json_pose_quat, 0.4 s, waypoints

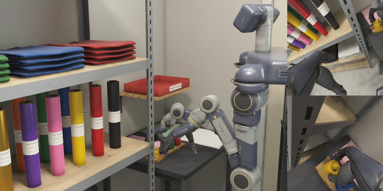R 518 -177 815, 0 0 -100, 100 0 0, 39, tips 15 19 124, 24 72 125, 6 73 125, -10 43 56, -22 42 51. L 334 141 946, 0 0 -100, -100 0 0, 96, tips 15 12 123, 21 -106 124, 4 -106 125, -13 -107 122, -28 -104 102. Base. Camera 116 1487 1490, 26 -94 -22, -97 -26 -2
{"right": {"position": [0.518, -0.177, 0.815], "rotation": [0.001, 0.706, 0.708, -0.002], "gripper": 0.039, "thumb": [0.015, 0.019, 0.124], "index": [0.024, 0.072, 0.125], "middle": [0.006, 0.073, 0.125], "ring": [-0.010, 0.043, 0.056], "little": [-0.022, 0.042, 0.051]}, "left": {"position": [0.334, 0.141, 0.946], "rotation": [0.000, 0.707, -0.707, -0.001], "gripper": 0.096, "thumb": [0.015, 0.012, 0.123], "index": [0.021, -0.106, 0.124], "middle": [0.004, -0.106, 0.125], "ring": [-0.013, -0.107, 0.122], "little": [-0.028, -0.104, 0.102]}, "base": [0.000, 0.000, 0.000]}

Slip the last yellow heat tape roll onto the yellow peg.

{"right": {"position": [0.517, -0.176, 0.812], "rotation": [0.001, 0.706, 0.708, -0.001], "gripper": 0.043, "thumb": [0.015, 0.016, 0.124], "index": [0.024, 0.075, 0.125], "middle": [0.006, 0.075, 0.125], "little": [-0.021, 0.041, 0.051]}, "left": {"position": [0.334, 0.140, 0.946]}}
